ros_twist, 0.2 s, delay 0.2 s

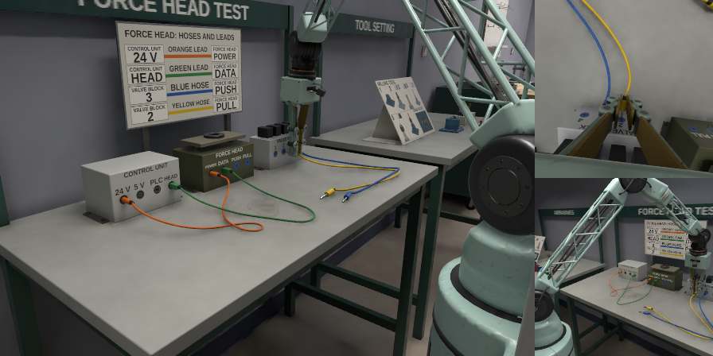R 763 -432 918, 8 0 -100, 0 100 0, 13. Camera -18 689 1234, 60 -74 -29, -78 -63 0

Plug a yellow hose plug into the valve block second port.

twist: {linear: {x: 0.023, y: 0.002, z: -0.001}, angular: {x: 0.00, y: 0.00, z: 0.00}}
gripper: {position: 0.000}
